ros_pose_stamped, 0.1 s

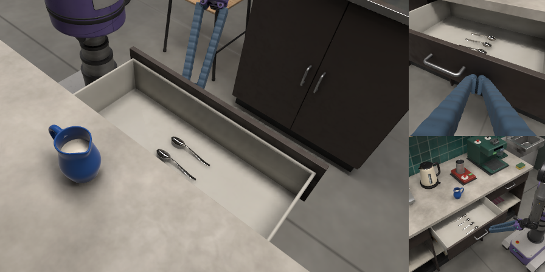R 631 -117 69, 30 -67 -67, -93 -36 -5, 0. Camera 1057 -695 729, -33 54 -77, 78 62 9
pose: {position: {x: 0.6312, y: -0.1173, z: 0.0686}, orientation: {x: 0.749, y: -0.526, z: 0.346, w: 0.207}}
gripper: {position: 0.0000}

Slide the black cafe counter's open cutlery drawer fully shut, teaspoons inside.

pose: {position: {x: 0.6308, y: -0.1476, z: 0.0685}, orientation: {x: 0.748, y: -0.526, z: 0.346, w: 0.209}}
